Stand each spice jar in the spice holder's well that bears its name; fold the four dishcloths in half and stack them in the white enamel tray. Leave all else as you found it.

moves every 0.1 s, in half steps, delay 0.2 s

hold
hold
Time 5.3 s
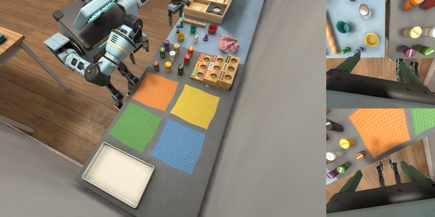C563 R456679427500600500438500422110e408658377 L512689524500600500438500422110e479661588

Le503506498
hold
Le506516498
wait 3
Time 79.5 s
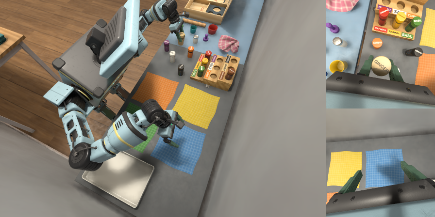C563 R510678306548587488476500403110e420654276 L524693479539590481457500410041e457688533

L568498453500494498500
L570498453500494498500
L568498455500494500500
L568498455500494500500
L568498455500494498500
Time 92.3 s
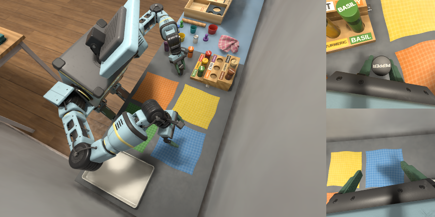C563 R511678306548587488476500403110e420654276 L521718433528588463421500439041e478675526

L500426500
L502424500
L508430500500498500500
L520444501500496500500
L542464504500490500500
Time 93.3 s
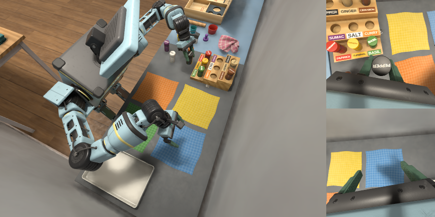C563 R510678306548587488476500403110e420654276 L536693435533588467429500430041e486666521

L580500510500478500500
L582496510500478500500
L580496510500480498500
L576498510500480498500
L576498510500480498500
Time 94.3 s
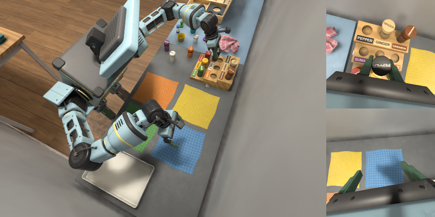C563 R511678306548587488476500403110e420653276 L581692441543589482462499407041e502656503

L578498508500480500500
L578496508500480498500
L578496510500480498500
L574498510500480498500
L562508507500484500500
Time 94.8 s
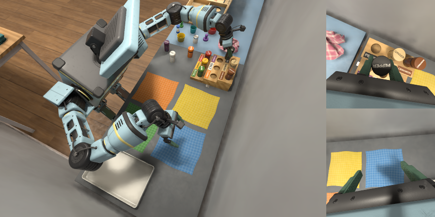C563 R510678306548587488476500403110e420653276 L602691443546588490480499402041e511654487

L544518504500488500500
L524524503
L508526502502498498500
L500516502
hold
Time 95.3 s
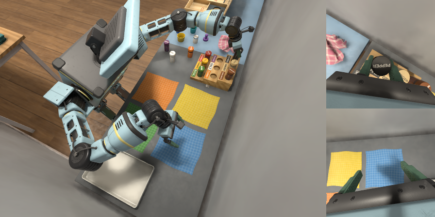C563 R511678306548587488476500403110e420654276 L612696445546588495490500401041e515655476

L500500500
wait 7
L500502500
L502504500
L502506500
L500506500
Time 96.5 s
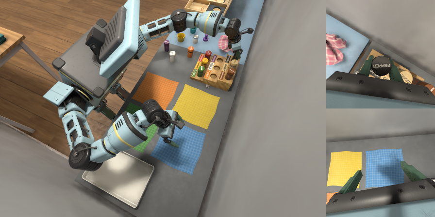C563 R510678306548587488476500403110e420654276 L612697445547588495490500401041e515656476

L498506500
L498506500
L500504500
L500504500
hold
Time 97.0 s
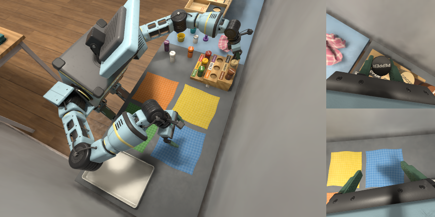C563 R510678306548587488476500403110e420654276 L612699445547588495490500401041e515657476

L500502500
L500502500
L500504500
L500504500
L500506500
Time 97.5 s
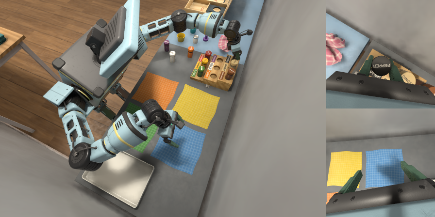C563 R510678306548587488476500403110e420654276 L612700444547588495490500401041e515657476

L500506500
L500506500
L500506500
L498506500
L500506500
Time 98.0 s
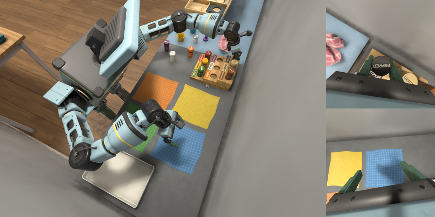C563 R511678306548587488476500403110e420654276 L612702445547588495490500401041e515658476

L500504500
L500504500
hold
L500502500
L500502500
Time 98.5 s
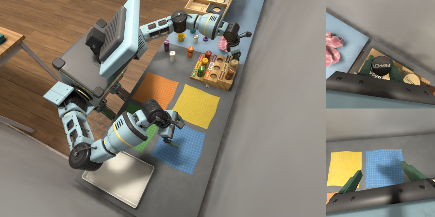C563 R511678306548587488476500403110e420654276 L612703445547588495490500401041e515658477

L500504500
L500504500
hold
hold
L500500500500500500500
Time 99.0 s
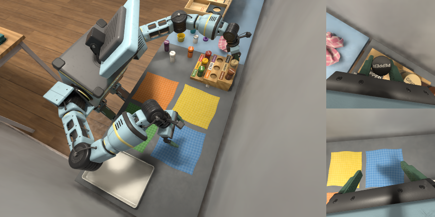C563 R510678306548587488476500403110e420654276 L612704445547588495490500401041e515658477

hold
hold
hold
L500500500500500500515
hold
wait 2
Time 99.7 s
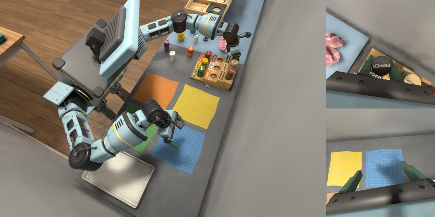C563 R510678306548587488476500403110e420654276 L612704445547588495490500401053e515658477

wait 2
L500486500
L500468500
L494452502
L486446505
L467454514
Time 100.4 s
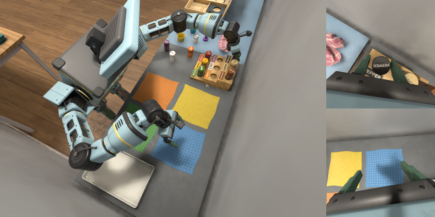C563 R511678306548587488476500403110e420654276 L612699445547588495490500401056e515656477

L449468524500500502500
L436484533500502502500
L430494535500506504505
L428504533500508504500
L426508532502510506500
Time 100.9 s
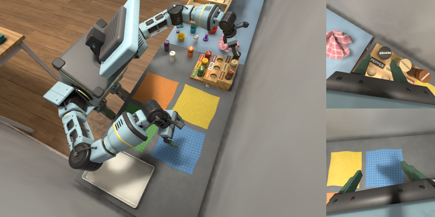C563 R510678306548587488476500403110e420654276 L602690449547588495489500401056e509652489

L426510534502510506500
L428510533502510506500
L426510532502510506500
L428510533502510506500
L428512533502510506504
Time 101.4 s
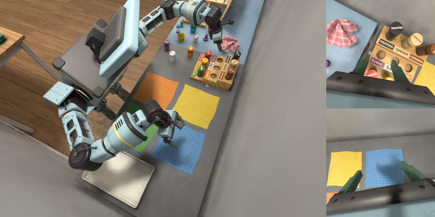C563 R510678306548587488476500403110e420654276 L582692458543590492481500402061e498657508

L426512534502510506500
L426512534500510506500
L426510534500510506500
L428510535502512506500
L428512533502512506500
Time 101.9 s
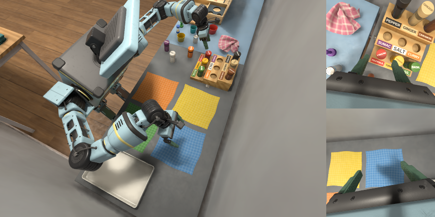C563 R510678306548587488476500403110e420654276 L563694467538592489472501404065e486667521

L432514531502510506500e453540528
L437518529502508506500e455532522
L455530522502506506500
L475542513
L492542504
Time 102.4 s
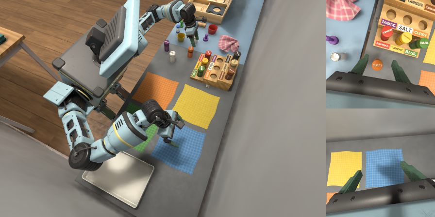C563 R510678306548587488476500403110e420653276 L543698476533594487462500407065e471680530

L498532500
L500518500
hold
hold
hold
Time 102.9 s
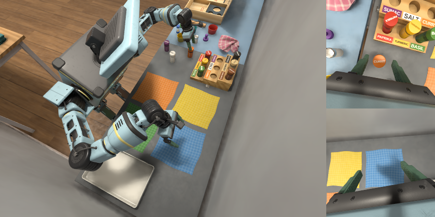C563 R510678306548587488476500403110e420653276 L541706477532594487462500408065e468682531

L500506500
L500514500
L498524500
L498532500
L500534500
L500534500
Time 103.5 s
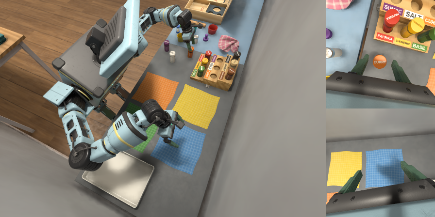C563 R510678306548587488476500403110e420653276 L541709477531594487462500408065e467683531

L500534500
L500534500
L500526500
L500516500
hold
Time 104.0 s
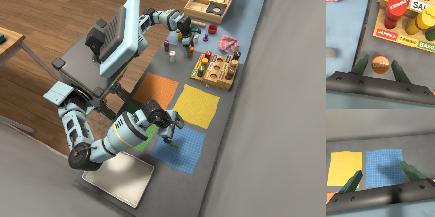C563 R510678306548587488476500403110e420653276 L541719477531594487462500408065e465685531

L500502500
hold
hold
L500500500500502500460
L500500500500502500460
L500500500500500500460
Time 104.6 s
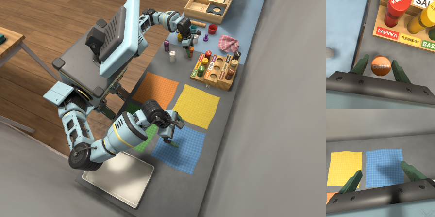C563 R510678306548587488476500403110e420653276 L541721477531594487461500408065e464685532

L500500500500498500460
L500500500500500500490
L500500500500500500490
L500500500500500500490
hold
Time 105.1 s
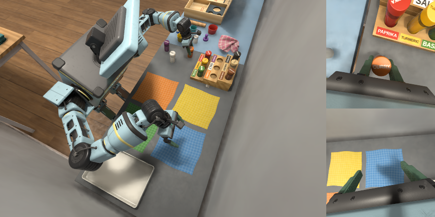C563 R510678306548587488476500403110e420653276 L541721477531594487461500408041e464685532

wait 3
L500482500
L500464500
L500446498
L498434498
L498426500
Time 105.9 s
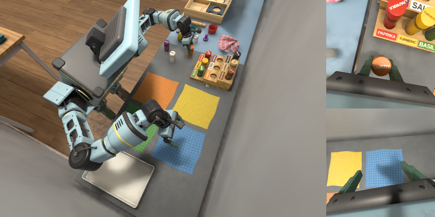C563 R510678306548587488476500403110e420653276 L541714477532594487461500408041e466684531

L500426498
L506432490
L513442481
L522464463
L531482447
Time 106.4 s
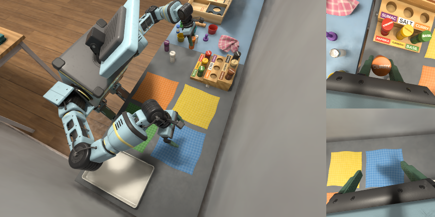C563 R510678306548587488476500403110e420653276 L541697476531594487461500408040e471680529

L539492436
L539496432
L539498432
L539498434
L541498432500502500500e548466456
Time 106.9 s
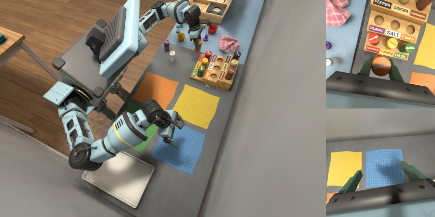C563 R511678306548587488476500403110e420653276 L550693460531594487461500408040e484668523

L541496432
L539498432
L539496432
L539498432
L539498432498502498500
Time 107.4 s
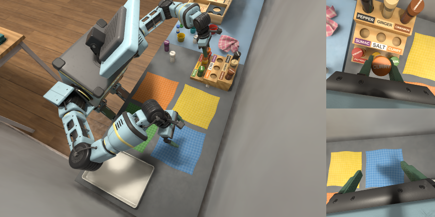C563 R511678306548587488476500403110e420653276 L561692442531594487460500408040e497658510

L539498432
L537498434
L533510442
L524524455
L513540475
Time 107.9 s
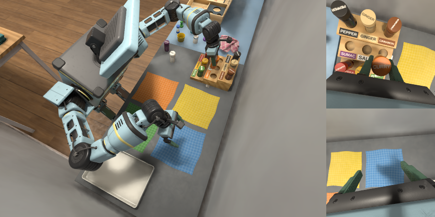C563 R510678306548587488476500403110e420653276 L572692424531594486460500409040e507650493

L506548490e508520494
L502546498e504522504
L500532500e502514504
L498516500e502506500
hold
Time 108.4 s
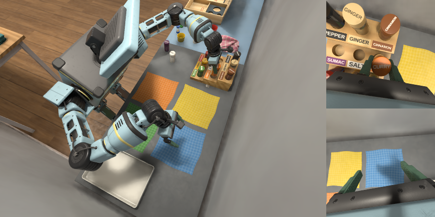C563 R511678306548587488476500403110e420653276 L575704419531594486460500409040e511654487

hold
hold
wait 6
L500502500
L502506500
L502508502
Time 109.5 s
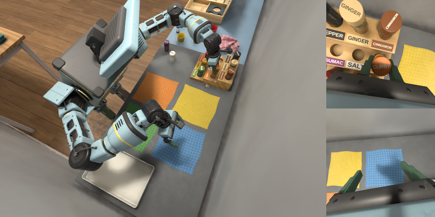C563 R510678306548587488476500403110e420654276 L575705419531594486460500409040e511654488

L502506500
L500504500
L500504500
L500504500
L500504500
